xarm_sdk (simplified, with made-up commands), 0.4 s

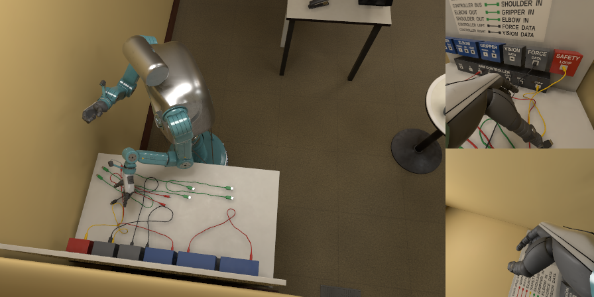R 373 107 525, -14 81 58, 99 17 0, 17, tips 15 24 125, 15 70 125, 7 43 74. L 450 340 148, 69 10 -72, 14 -99 0, 71, tips 15 12 123, 15 -103 125, 6 -44 74. Base. Camera 80 958 1781, -11 -36 -92, -92 39 -4
right.set_servo_cartesian([372.9, 107.0, 524.9, 0.2, -54.8, -80.4])
right.set_gripper_position(151)
right.move_thumb(14.6, 24.4, 124.5)
right.move_index(15.4, 69.6, 125.3)
right.move_middle(6.5, 43.3, 73.9)
left.set_servo_cartesian([450.5, 339.6, 147.6, -179.9, -44.0, 7.9])
left.set_gripper_position(625)
left.move_thumb(15.5, 12.3, 123.0)
left.move_index(15.2, -103.0, 124.6)
left.move_middle(6.4, -43.5, 74.2)
base.move(0.0, 0.0, 0.0)

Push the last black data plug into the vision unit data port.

right.set_servo_cartesian([372.1, 107.4, 525.4, 0.3, -54.8, -80.5])
right.move_thumb(14.8, 24.4, 124.6)
right.move_index(15.4, 69.3, 125.3)
right.move_middle(6.5, 43.3, 73.5)
left.set_servo_cartesian([454.5, 326.9, 134.9, -180.0, -44.1, 8.5])
left.set_gripper_position(556)
left.move_thumb(15.5, 5.3, 125.0)
left.move_index(15.2, -94.0, 125.6)
left.move_middle(6.4, -43.6, 73.7)
base.move(0.2, -0.1, 0.0)
